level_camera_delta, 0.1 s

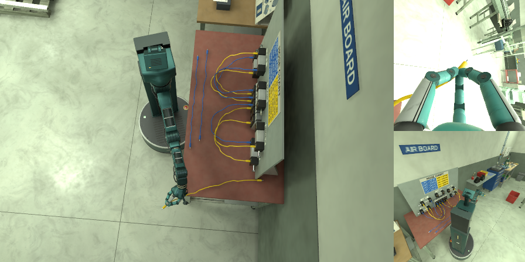R -125 1982 156, -60 55 -57, -80 -43 43, 0, tips 0 -10 154, 5 3 152, -8 5 154. Base. Camera 2122, 3 95 30, 100 -3 0

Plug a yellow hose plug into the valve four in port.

R497491481497497501499t500509495i494496497m511494494 B500500500
